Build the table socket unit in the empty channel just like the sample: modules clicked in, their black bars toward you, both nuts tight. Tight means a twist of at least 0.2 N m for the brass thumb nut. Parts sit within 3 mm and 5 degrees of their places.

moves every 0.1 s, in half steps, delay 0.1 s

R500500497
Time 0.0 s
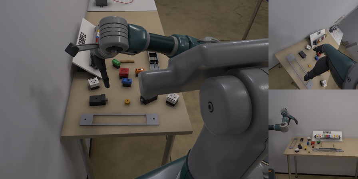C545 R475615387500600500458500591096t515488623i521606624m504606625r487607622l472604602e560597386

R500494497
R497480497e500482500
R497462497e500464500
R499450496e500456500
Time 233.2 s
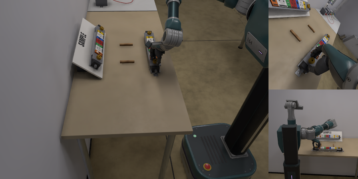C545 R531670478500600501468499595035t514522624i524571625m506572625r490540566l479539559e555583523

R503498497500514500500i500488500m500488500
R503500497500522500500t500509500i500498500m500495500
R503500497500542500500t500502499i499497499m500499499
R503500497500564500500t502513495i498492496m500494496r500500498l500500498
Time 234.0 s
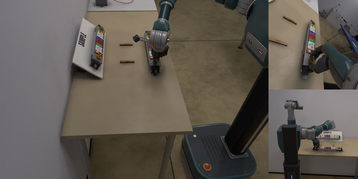C545 R531670478500600501535499594016t514531624i524563625m506561624r490540563l479539557e553588519

R500498500500602500500t505527489m500488495r500500497l500500498
R500500500500602500500r500500497l500500498
R501500501500602500500m499488494l500500498e522510529
R501498501500602500500r500501498l500501498
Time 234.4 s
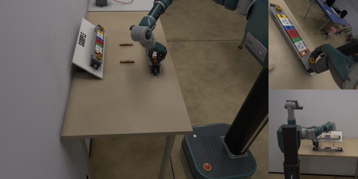C545 R531670477501600500590499543015t514531624i525563625m506561625r490540560l479540554e555592522

R503500503501604501500
R503500503500604503500
R503500503499602501500t506527489i497485495r499501499l500501499
R504500501499602501500e560494556
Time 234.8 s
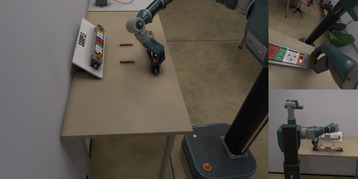C545 R531670477501600500595499468015t514531624i525563625m505561624r491541558l479541552e562594531

R504500501500604500500
R506500503500604500500m500489495r500501499
R507500502500602503500
R507500502500602503500
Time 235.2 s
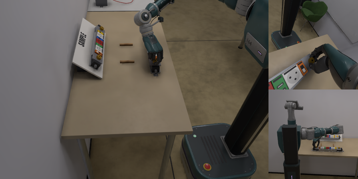C545 R531670477501600500545499411015t514531624i525563625m505561624r490542557l478541551e576593542

R508500500499594501500t507527489i496484494r500501499
R507500499500582500500
R507500499501560501500
R509500497500538503500
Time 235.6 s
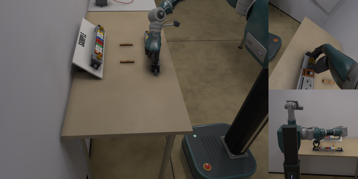C545 R531670478501600499478499403015t514532623i523563625m506561625r490543556l478541551e591592550

R507500496500520503500
hold
hold
R503498497500500500500
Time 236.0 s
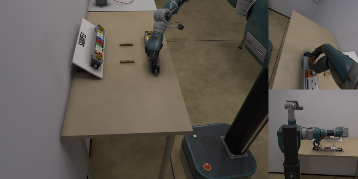C545 R531670478500600499459499409016t514531624i523563625m505561624r490543556l478541551e595591552

hold
hold
hold
R503498497500500500500
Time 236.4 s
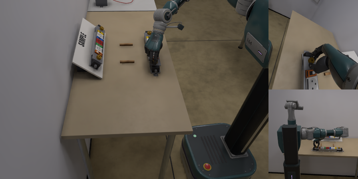C545 R531670478500600498459499409015t515531624i523563625m505560624r490543556l478541551e595591552

hold
hold
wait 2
R506500497501494501500t503515495i499490497m500494498
R509500497501490501500t500501500i500499500m500499500
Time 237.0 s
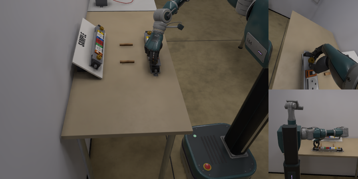C545 R531670478501600498459499409015t515531624i523563625m505560624r490543556l478541551e595591552

R509500497503490500500t500499500i500501500m500501500
R509500497503490500500t500499500i500501500m500501500
R506498497500484500500t501499500i500502500m500502500
R506498497500476500500t501498500i500502500m500502500
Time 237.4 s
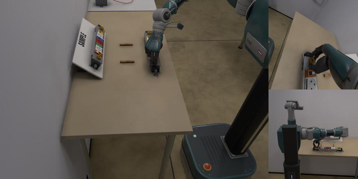C545 R531670477500600499465499406020t515529624i523565626m505562625r490543556l478541551e594592551

R504498499500454500500t500492500i500507500m500508500r500499502l500499502
R503498497500432500500t500493500i500505499m501510499r500498506l500498505
R500498497500414500500m501509499r500499505l500499504
R500498497500404500500t500499500i500501500m501503500
